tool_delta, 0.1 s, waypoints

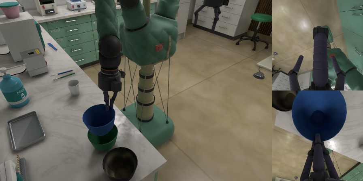R -111 505 544, -9 98 -18, -99 -11 -9, 7. L 341 293 884, 0 100 0, -81 0 -58, 102. Camera 682, 0 61 79, 100 0 0

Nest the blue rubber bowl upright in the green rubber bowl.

R493495539501500499493 L500500500500500500500
